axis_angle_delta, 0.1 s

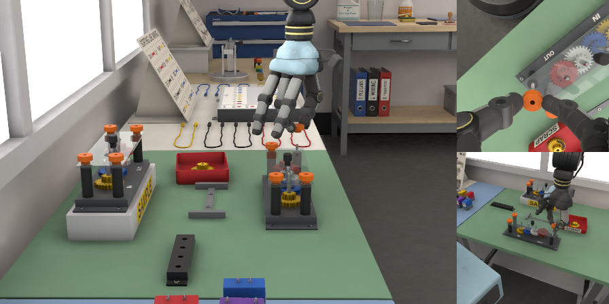R 559 -34 147, 0 1 -100, 45 90 1, 22, tips 0 -24 175, 30 106 172, 0 21 178, -30 96 176. Base. Camera 284 1317 462, 29 -92 -27, -95 -30 -1

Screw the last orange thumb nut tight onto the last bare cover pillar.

position: 0.0 0.1 -1.2; rotation: 0.32 0.11 -0.94 0.3; gripper: 0.7; thumb: 0.0 1.0 -0.4; index: 0.0 0.2 -0.2; middle: 0.0 -1.6 -0.5; ring: 0.0 0.0 0.0
base: 0.0 0.0 0.0
